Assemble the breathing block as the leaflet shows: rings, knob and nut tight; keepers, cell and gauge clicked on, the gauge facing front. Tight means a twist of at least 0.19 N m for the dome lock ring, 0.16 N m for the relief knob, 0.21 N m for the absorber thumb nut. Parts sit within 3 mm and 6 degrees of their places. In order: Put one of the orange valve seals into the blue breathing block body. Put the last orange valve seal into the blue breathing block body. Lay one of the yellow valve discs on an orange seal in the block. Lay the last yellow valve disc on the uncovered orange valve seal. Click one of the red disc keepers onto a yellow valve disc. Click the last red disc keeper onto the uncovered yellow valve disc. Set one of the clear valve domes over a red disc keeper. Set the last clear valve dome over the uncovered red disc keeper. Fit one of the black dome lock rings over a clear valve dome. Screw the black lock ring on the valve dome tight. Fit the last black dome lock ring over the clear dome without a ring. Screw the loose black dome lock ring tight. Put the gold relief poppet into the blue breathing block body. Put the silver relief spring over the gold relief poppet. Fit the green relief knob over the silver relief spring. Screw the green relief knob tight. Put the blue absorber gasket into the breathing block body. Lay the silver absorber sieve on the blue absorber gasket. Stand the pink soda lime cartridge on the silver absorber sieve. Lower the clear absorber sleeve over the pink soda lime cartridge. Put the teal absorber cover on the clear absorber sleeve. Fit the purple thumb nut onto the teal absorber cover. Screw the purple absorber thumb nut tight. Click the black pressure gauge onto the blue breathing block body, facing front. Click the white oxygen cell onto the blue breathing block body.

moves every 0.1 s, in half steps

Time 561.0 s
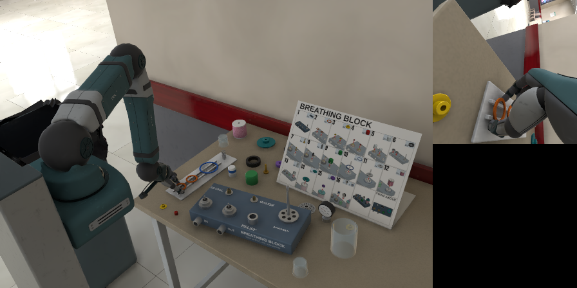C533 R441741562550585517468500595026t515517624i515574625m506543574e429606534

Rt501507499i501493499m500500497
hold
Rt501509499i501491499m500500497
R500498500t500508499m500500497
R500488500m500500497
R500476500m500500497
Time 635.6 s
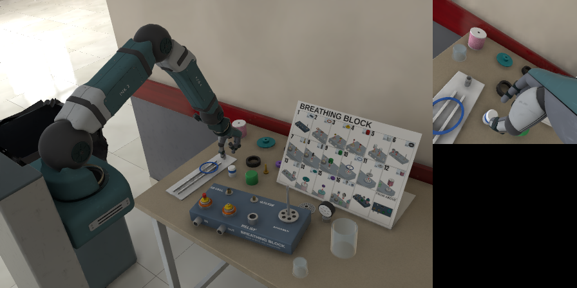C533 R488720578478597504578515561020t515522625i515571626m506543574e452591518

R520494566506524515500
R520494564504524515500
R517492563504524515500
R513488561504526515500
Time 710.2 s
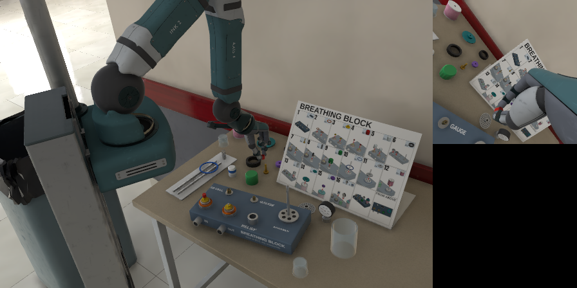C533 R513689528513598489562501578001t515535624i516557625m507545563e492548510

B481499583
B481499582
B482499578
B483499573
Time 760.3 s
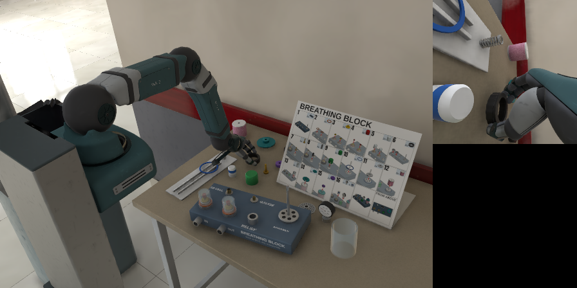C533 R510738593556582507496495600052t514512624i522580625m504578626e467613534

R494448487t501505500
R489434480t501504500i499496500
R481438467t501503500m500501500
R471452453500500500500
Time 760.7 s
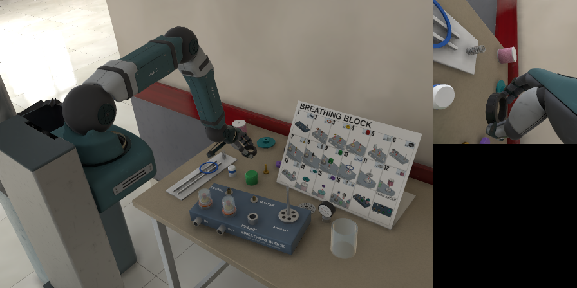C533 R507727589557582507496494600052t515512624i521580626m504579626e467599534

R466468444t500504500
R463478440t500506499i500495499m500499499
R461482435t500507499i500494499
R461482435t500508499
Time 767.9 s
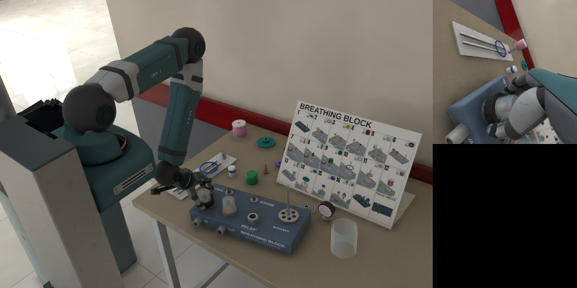C533 R468727524529595495529496596052t514512624i521579625m504578625e472599531

R504500499507528523500
R504500499507528521500
R504500499509528520500
R504500499509528518500
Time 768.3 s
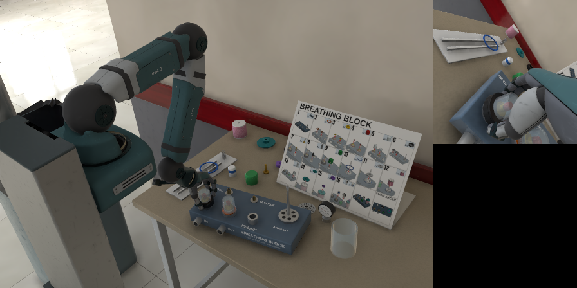C533 R468727524513599496549497587051t514512624i521579625m504578625e474596529

R504502499509530518500
R504502499511530518500
R502500498512530516500
R503500496512530516500
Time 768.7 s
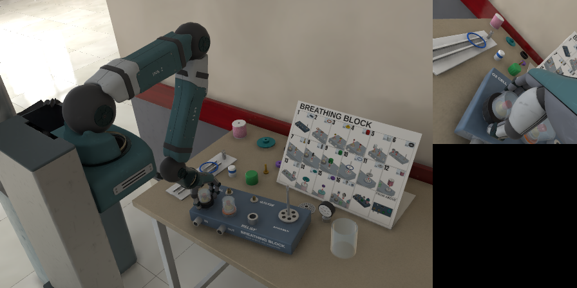C533 R468727524500600502567499574051t513512624i521579625m504578625e476595527

R503502496512530514500
R503502496514530514500
R503502496514528512500
R501502496516528513500
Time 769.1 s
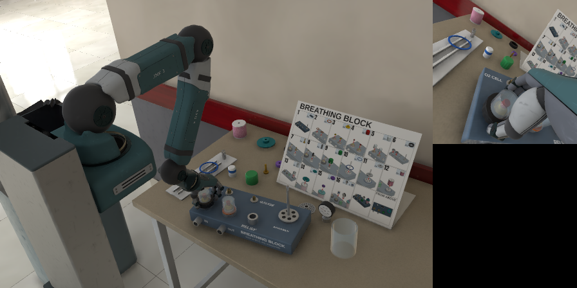C533 R468728523491599513581500558051t514512624i521579625m504578625e478597526

R501502496516530513500
R501502496517528511500t504507499
R501502496515524508500
R501502496513518506500
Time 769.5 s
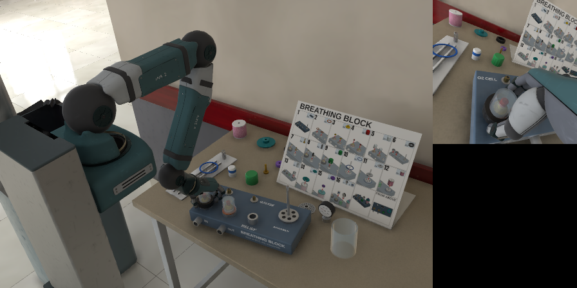C533 R468728523487595527591501542051t514513624i521580625m504579625e479600524

R500502498508510503500
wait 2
Rt502505500i500495500
Rt501502500i500498500
Rt500499500i500501500m500501500
Rt500497500i500503500m500504500
Rt500495500i500505500m500506500
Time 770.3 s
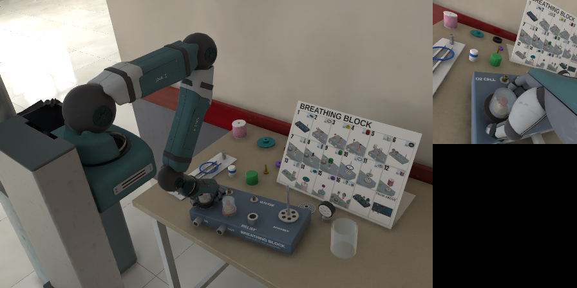C533 R468728523487595529592501539054t515511624i521581625m504580625e479602524

Rt500492500i500509500m500509500
Rt500494500i500506500
Rt501497500
hold
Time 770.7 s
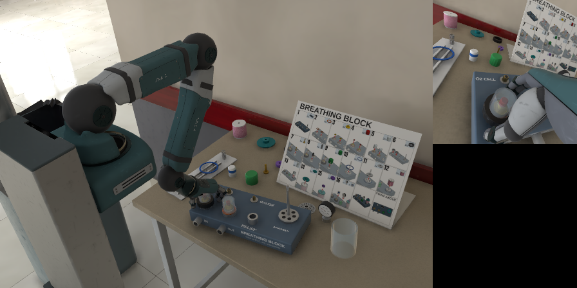C533 R468728523487595529592501539069t515504624i521589626m504588625e479602524

Rm500501501
R500500500498498500500
R500498502492488497500
R499496504483476491500
R499496506478464484500
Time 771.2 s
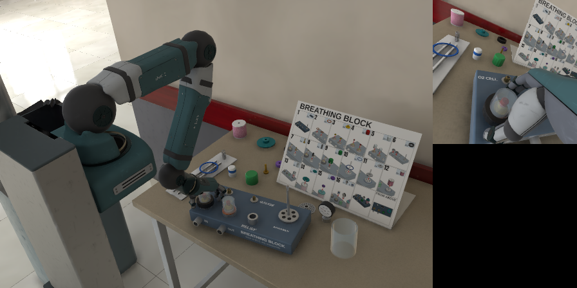C533 R468728523488597522588501547069t515504624i521589626m504589626e479599525

R497498506476458482500
R497498506477456480500
R497498506477454478500
R497498506479454477500
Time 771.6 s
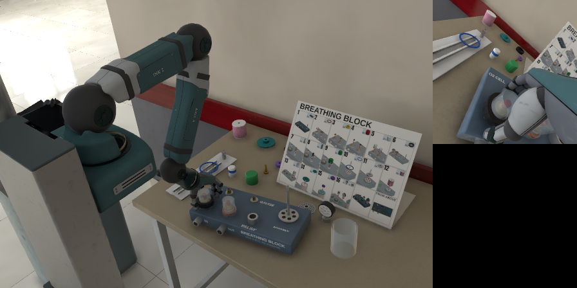C533 R468728523497600505571499570069t515504624i521589626m504589626e476595527

R495498505484456475500
R493500505486456472500
R493500503486456470500
R494500501489456468500
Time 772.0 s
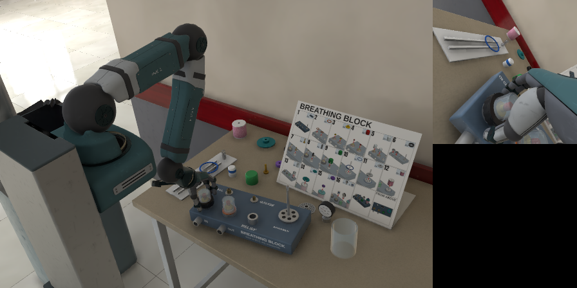C533 R468727524520598495540497592069t515504624i521589626m504589626e473597529

R492502501491458466500
R492502499493460465500
R492502499496462463500
R492504499498464459500
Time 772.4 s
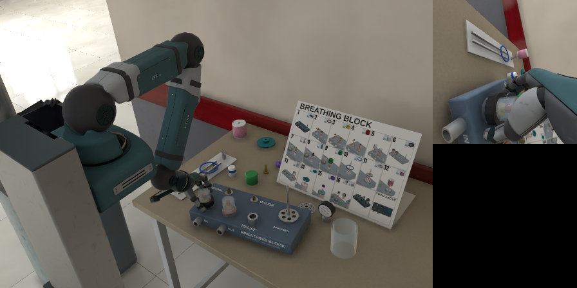C533 R467727524546589500509495599069t515504624i521589626m504589626e470604532

R494504497501468458500
R494504497502474462500
R494502497503482470500
R496502497503490482500
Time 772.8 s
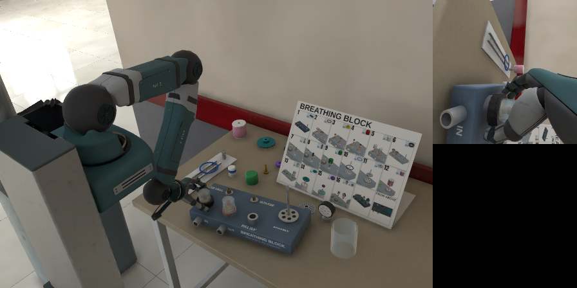C533 R467727524567573513488494599069t515504624i521589626m504589626e467617533

hold
R500500500
hold
Rt500506500i500496500m500495500
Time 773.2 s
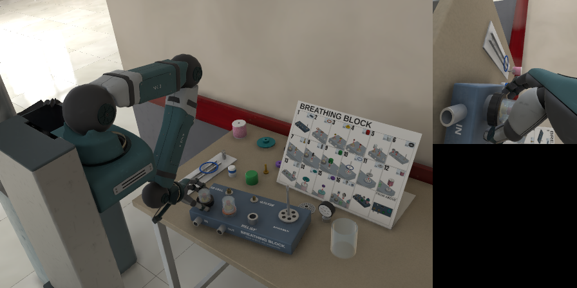C533 R467727524569571514486494599069t515504624i521588626m504589626e467618533

hold
Rt500506500i500496500m500495500
Rt500505500i500495500m500495500
R500500502500500502500t500505500i500495500m500495500
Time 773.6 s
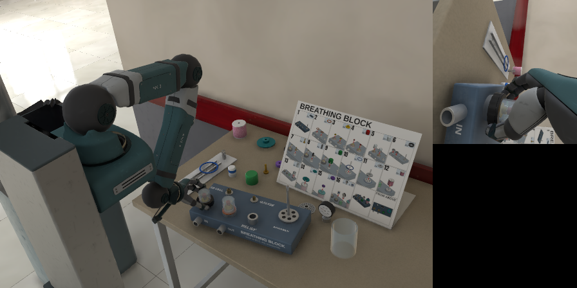C533 R467727524569571514486494599057t516511624i521583626m504583626e467618533

R500500502498504510500t499500500i500499500m500499500
R502498502497510518500t500504500i500499500m500500499
R504496503498516524500t501508500i500497500m500499499
R506496501498518526500t501510500
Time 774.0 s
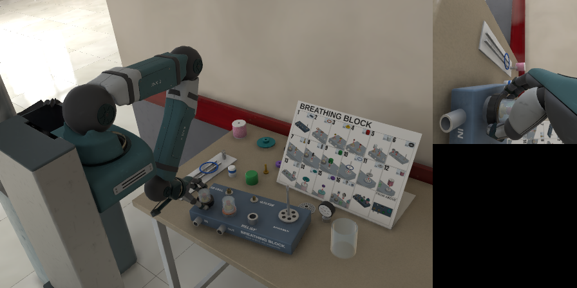C533 R467727524560580508495494600054t514512624i521580626m504581625e468613533

R506498501498520528500t501511500i500495500m500497500
R504498503500522528500t501511499i500495499m500497500
R506498503502524527500i499494499m500497500
R506498503502524525500
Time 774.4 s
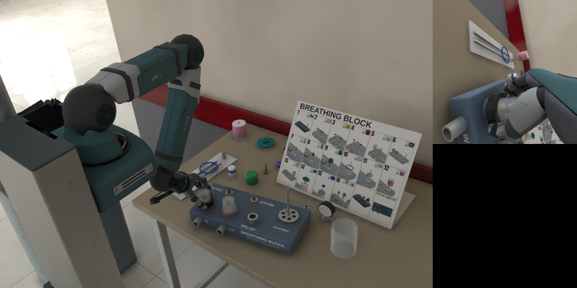C533 R467727524543590499513495599051t513513624i521579625m504579625e470604532

R506498503502524525500t503508499i500496500m500499500
R506498501503526523500t503507500i500497500
R506498501505526523500t503506500i500498500m500501500
R504500501507528521500t502505500i500499500
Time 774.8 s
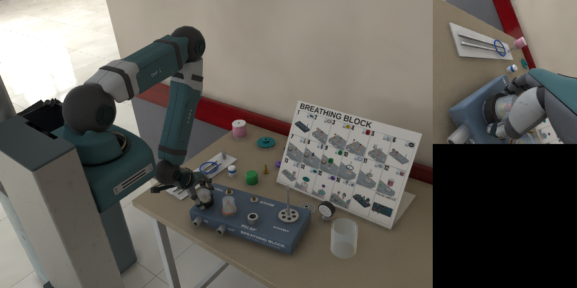C533 R467727524529596495529497596051t514513625i521580625m504579625e472598530

R504500501507528521500
R504500499507528519500i500498500m500499500
R504500499507528519500t503507500i500497500
R504500499509528518500i499496500
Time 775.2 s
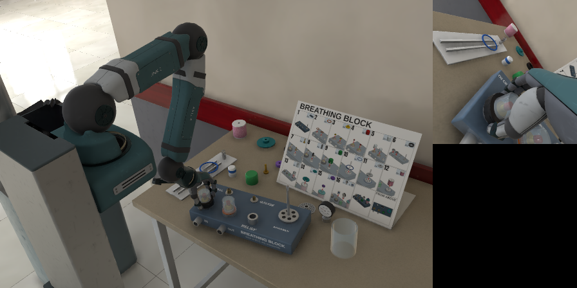C533 R467727524511599496551498586051t514513625i521580626m504579625e474596529

R504500499510528516500
R504502499510528516500
R504502499512528516500t502506499
R503502496512530516500i500497499
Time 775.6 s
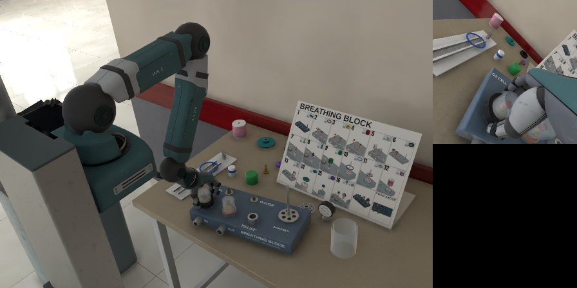C533 R468728524499600503568499574051t514513624i521580626m504579625e476595527

R503502496514530514500t502505499
R503502496514528512500
R503502496514528512500i500497500
R503502496514528512500t502507500i500496500
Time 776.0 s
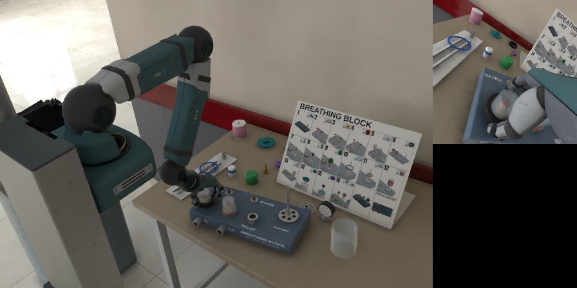C533 R468728523490599514582500557051t514513624i521580625m504579625e477597526

R501502496516528513500m500499500
R501502496517528511500
R501502496515522508500
R500502498511516506500
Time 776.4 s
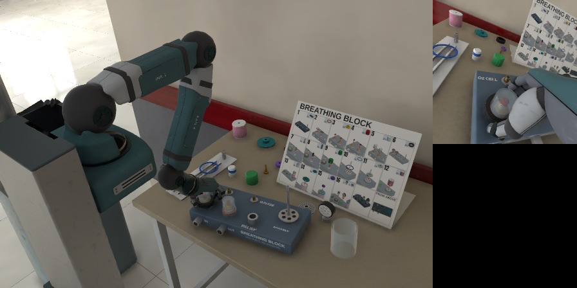C533 R468728523487595527591501542051t514514624i521580625m504579625e479601525

R500500498508510503500t503506500
Rt503505500
hold
Rt502505500i500496500
Rt501504500i500497500m500499500
Rt500501500i500499500
Rt500499500i500501500m500501500
Rt500497500i500503500m500504500
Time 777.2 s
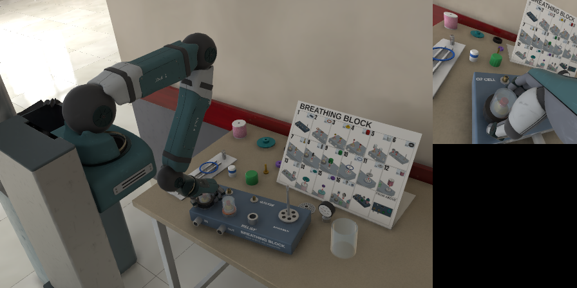C533 R468728523487595529592501539053t514512624i521581625m504579625e479602524

Rt500495500i500505500m500506500
Rt501493500i500507500m500508500
Rt501495500i500505500
Rm500503500
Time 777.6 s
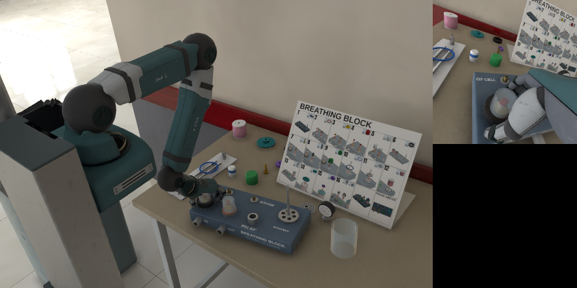C533 R468728523487595529592501539066t515506625i521587625m504587625e479602524

R500500500498498500500
R500500502490488496500
R499498504483476491500
R499496506478464486500
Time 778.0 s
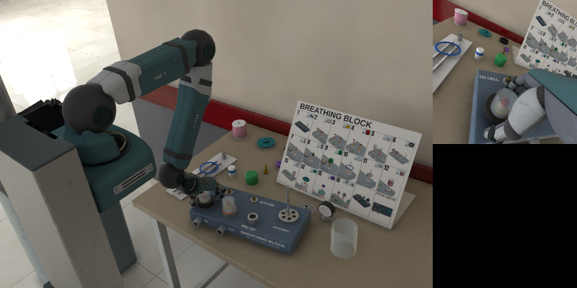C533 R468728523488597520586500550067t515506625i521588625m504588625e479600525

R499498506476458482500
R499498506477456478500
R497498506479454479500
R495498505479454477500
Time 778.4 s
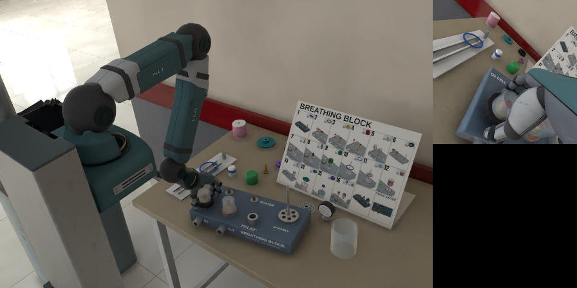C533 R468728524501600501565498576067t515506625i521588625m504588625e476596527

R495500505482454475500
R495500503484456473500
R493500503486456470500
R494500501489456468500
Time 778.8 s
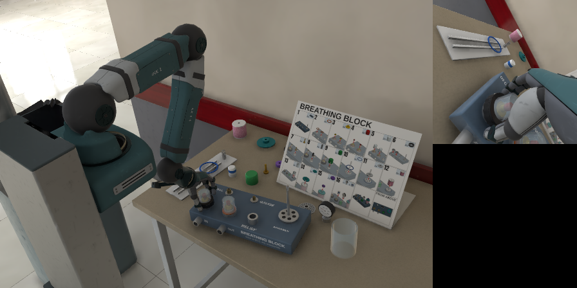C533 R468727524520598494540497592067t515506625i521588625m504588625e473597529

R492502501491458466500
R492502499493460465500
R492502499496462461500
R492502499500464460500
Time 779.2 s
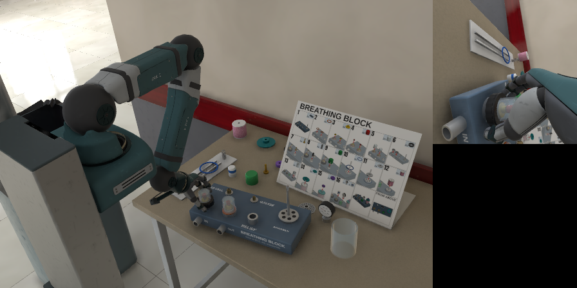C533 R467727524550587502506495600067t515506625i521588625m504588625e470604532

R492504497502468458500
R494504497502474462500
R496504497503480470500
R498502500502490484500
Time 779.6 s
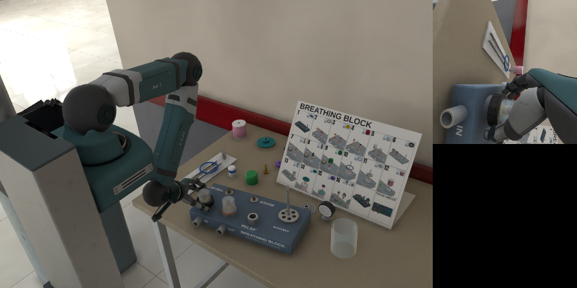C533 R467728524568572513487494599067t515506625i521588625m504588625e467617533

hold
hold
R500498498500500498500t500505500i500495500m500495500
hold
R500498498i500495500m500495500
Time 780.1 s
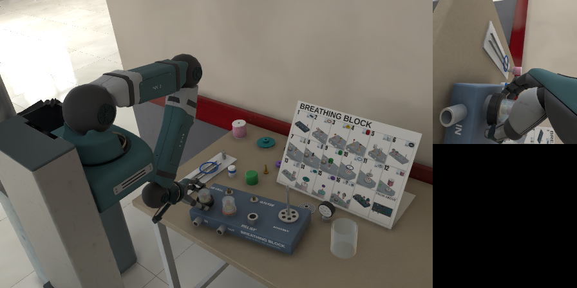C533 R467727524569571514486493599061t515509625i521585625m504584625e467618533

Rt500504500i500495500m500495500
R502498500499504508500t500504500
R502498500497510518500t500499500i500499500m500500501
R504498501498516524500t500503500i500498500m500501500
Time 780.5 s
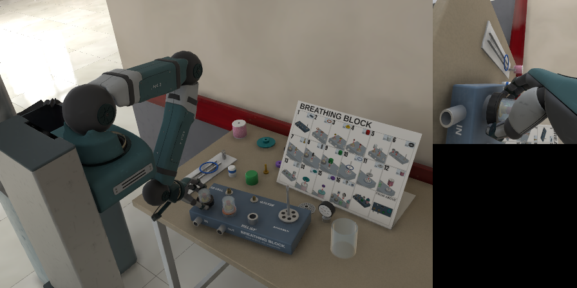C533 R467727524565575511490494599054t515511625i521581625m504580625e468615533

R506498501498518526500t500507500i500496500m500499500
R506496503498520528500t500509499i500495499m500498499
R506496503500522528500t500509499i500493499m500496499
R506498503502524527500t501509499i499493499m500496499
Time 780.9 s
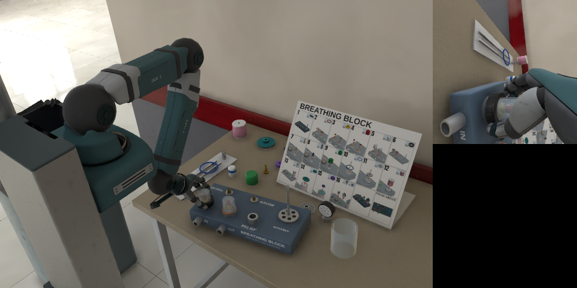C533 R467727524550587502506495600051t514513624i522580625m504579625e470606532

R504498501502524525500
R506498501502524525500m500498500
R506498501503524523500t502508499
R504498499505526523500t502507499i500495500m500499500
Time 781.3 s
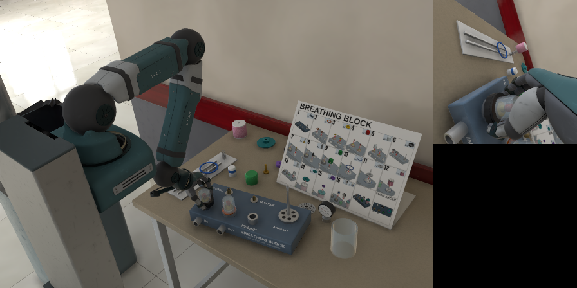C533 R467727524533594496524496597050t514513624i521579625m504578625e472599531

R504498499505526521500i500496500
R504498499507526521500t502505500
R504500499507528519500t502504500i500496500m500500501
R504500499507528519500i500497500
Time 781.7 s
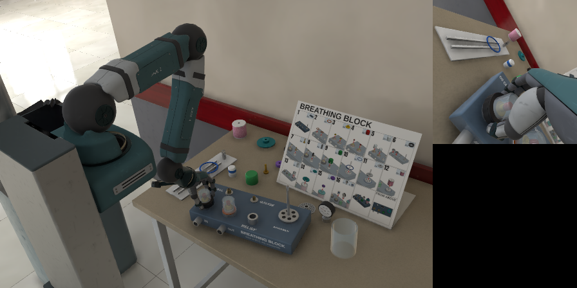C533 R468727524517598495544497590051t515513624i521580625m504578625e474596529

R504500499509528518500t502504500
R504500499509528518500
R505500497510528516500t502503500i499497500
R503500496512528516500
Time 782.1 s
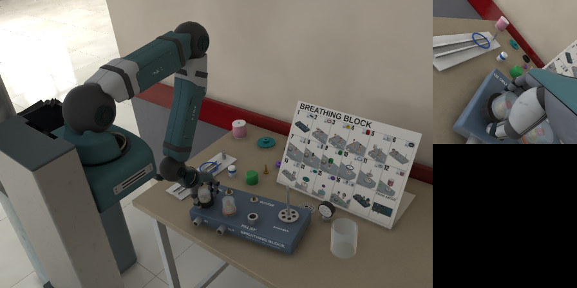C533 R468727524505600498559498580052t515512624i522580625m504578626e475595527

R503502496512528516500i499498500
R503502496512528514500
R503502496514530514500
R503502494514530512500
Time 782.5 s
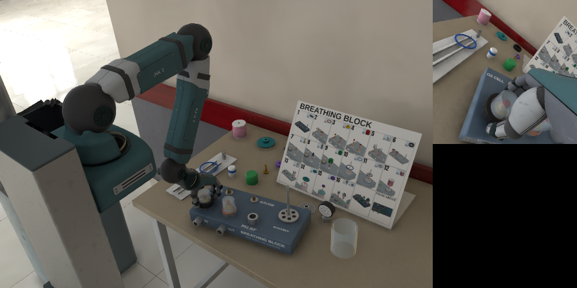C533 R468727523494600508575499566052t515512624i521580626m504578626e477596526

R501502494514528512500i500497500
R501502496517528511500
R501502496517526511500
R501502496515522508500
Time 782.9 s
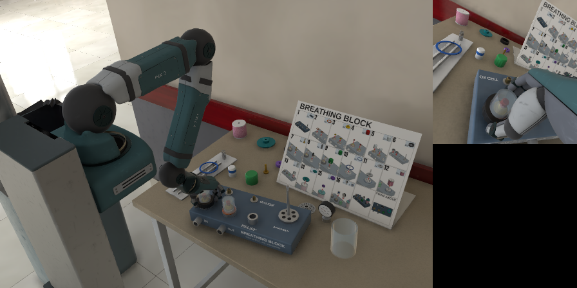C533 R468728523487597523588501547052t515512624i521580626m504578626e479599525

R501502496511518506500
R500502498508510503500
hold
hold
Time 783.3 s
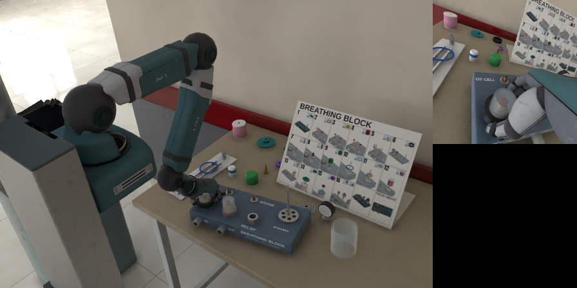C533 R468728523487595529592501539052t515512624i521580626m504579626e479602524

Rt501503500i500498500
Rt500501500i500499500
Rt500499500i500501500m500501500
Rt500497500i500503500m500504500
R500500500t500495500i500505500m500506500
Rt500493500i500507500m500509500
Rt500496500
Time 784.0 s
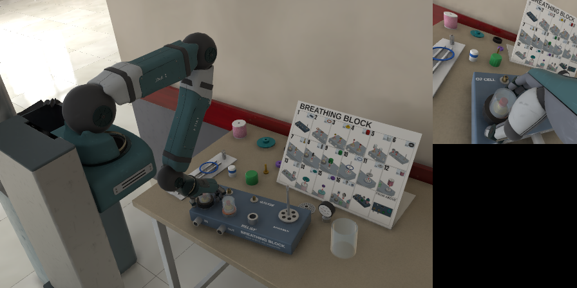C533 R468728523487595529592501539064t515507624i521586626m504586626e479602524

Rm500504500
R500500500498498500500
R500498502490488496500
R499496504483476491500
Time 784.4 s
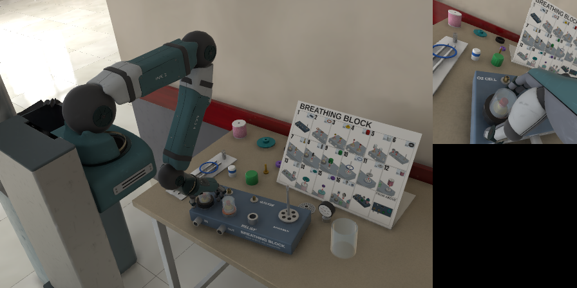C533 R468728523487596526590501543067t515506624i521588626m504588626e479600524

R499496504478464484500
R499498504476458482500
R499498506477456480500
R497498506477454478500
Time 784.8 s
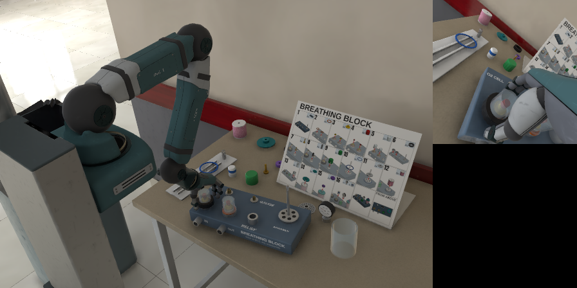C533 R468727523495600507574499567067t515506624i521588626m504588626e477596526

R495498505479454477500
R495500505484456475500
R495500503486456472500
R493500503486456470500
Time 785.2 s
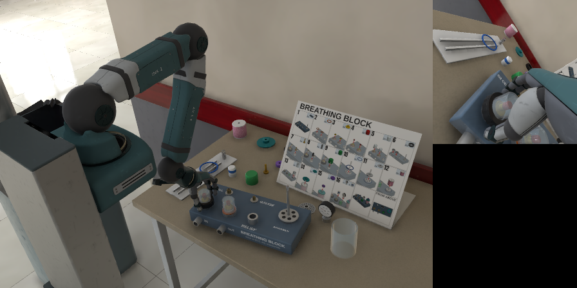C533 R468727524518598495544497590067t515506624i521588626m504588626e474596528

R492500501489456468500
R492502501491458466500
R492502501493460465500
R492502499496462463500
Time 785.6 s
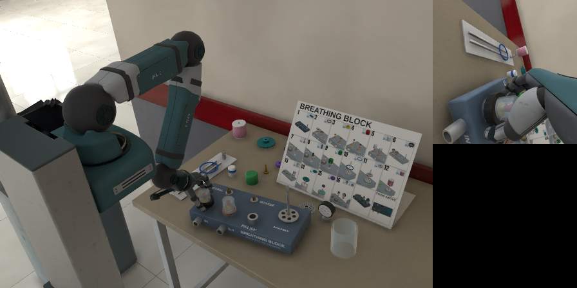C533 R467727524543590499513495599067t515506624i521588626m504588626e471602531

R492504497498464459500
R494504497501468458500
R494504497504474462500
R494504497503480470500
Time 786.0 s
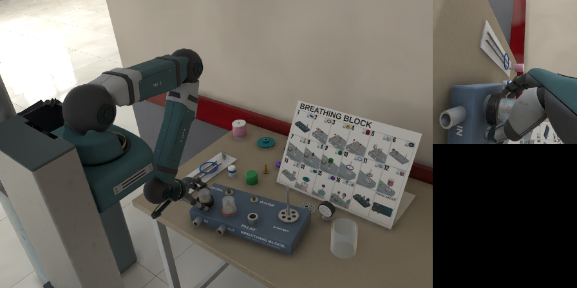C533 R467727524566574512490494599067t515506624i521588626m504588626e468614533

R496502497503490482500
R500500500
R500500500500500500500
hold
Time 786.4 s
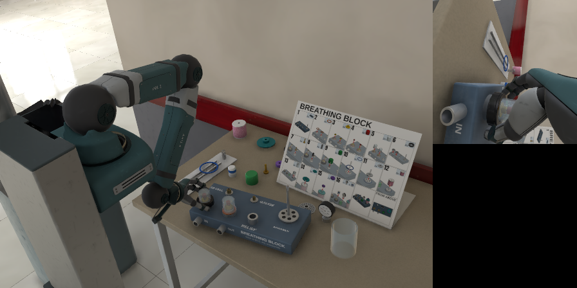C533 R467727524569571514486494599067t515506624i521588626m504588626e467618533

Rt500506500i500496500m500495500
R500502500i500491500
Ri500496500m500495500
R500502500t500505500i500496500m500495500
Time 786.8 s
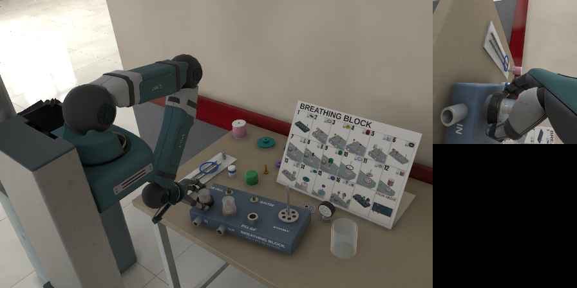C533 R467727524569571514486494599057t515511624i521582626m504583626e467618533

R500500500500500502500t500502500i500500499m500499499
R500500500499504508500t500506500i500497499m500499499
R502498502497510518500t501509499i500495499m500499499
R504496503498516524500i500495500
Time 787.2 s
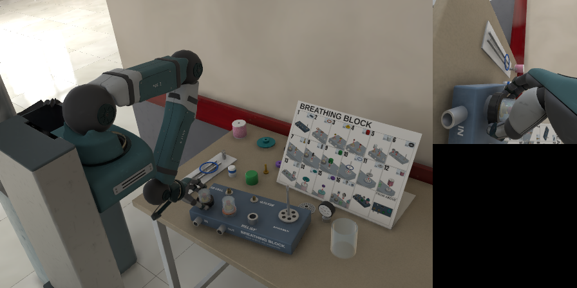C533 R467727524563577510492494599053t514513624i521581625m504581625e468615533

R506496503498518526500t502510499i500494500m500497500
R506496503498520528500i500493500m500497500
R504498503500522528500
R506498503502524527500
